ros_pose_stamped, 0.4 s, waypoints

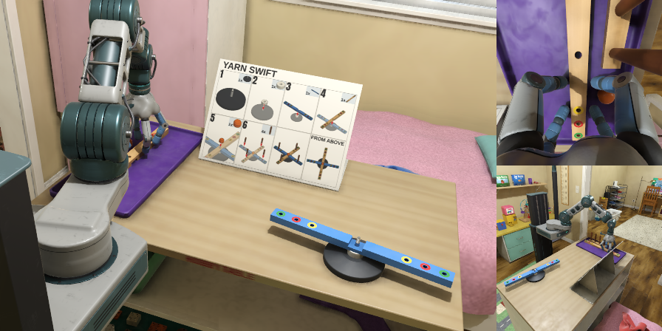R 644 185 38, 0 0 -100, 72 69 0, 64, tips 0 -41 157, 41 0 158, 0 41 157, -41 0 157. Base. Camera -529 -485 773, 82 24 -51, 32 -95 7
pose: {position: {x: 0.6438, y: 0.1853, z: 0.0381}, orientation: {x: 0.391, y: 0.920, z: 0.000, w: 0.001}}
gripper: {position: 0.0638}
thumb: {thumb_x: 0.0000, thumb_y: -0.0415, thumb_z: 0.1573}
index: {index_x: 0.0409, index_y: 0.0000, index_z: 0.1576}
middle: {middle_x: 0.0000, middle_y: 0.0413, middle_z: 0.1574}
ring: {ring_x: -0.0411, ring_y: 0.0000, ring_z: 0.1573}
base: {forward: 0.0000, left: 0.0000, turn_left: 0.000}

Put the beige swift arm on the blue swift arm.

pose: {position: {x: 0.6435, y: 0.1868, z: 0.0266}, orientation: {x: 0.391, y: 0.920, z: 0.000, w: 0.001}}
gripper: {position: 0.0637}
thumb: {thumb_x: 0.0000, thumb_y: -0.0412, thumb_z: 0.1580}
index: {index_x: 0.0413, index_y: 0.0000, index_z: 0.1577}
middle: {middle_x: 0.0000, middle_y: 0.0412, middle_z: 0.1575}
ring: {ring_x: -0.0415, ring_y: 0.0000, ring_z: 0.1573}
base: {forward: 0.0002, left: 0.0000, turn_left: 0.000}
